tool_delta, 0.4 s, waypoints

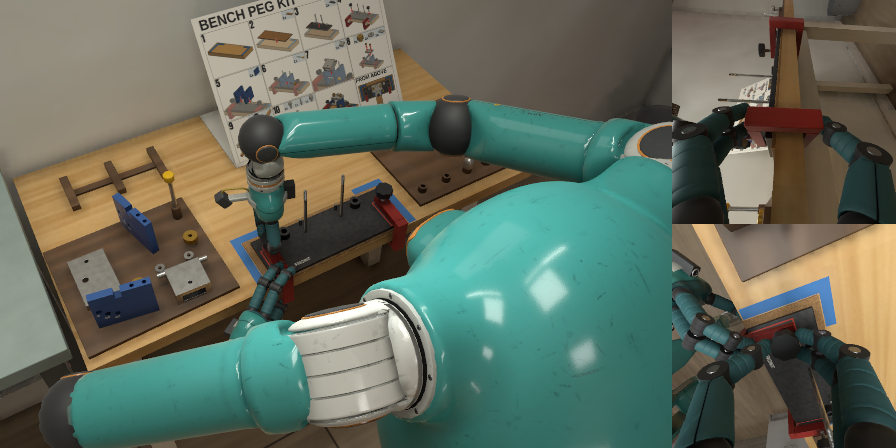R -89 874 722, 0 100 1, -26 -1 97, 23, tips 0 -20 145, 12 20 146, -12 19 147. L -64 942 670, 44 1 90, 0 100 -1, 70, tips 0 44 145, 12 -44 146, -12 -44 146. Base. Camera 934, 2 75 66, 100 -3 0

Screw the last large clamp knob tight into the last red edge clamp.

R502501497500499593486t500529485i500477490m500476490 L501500500500500500485t500476496i500517498m500517498 B500500500
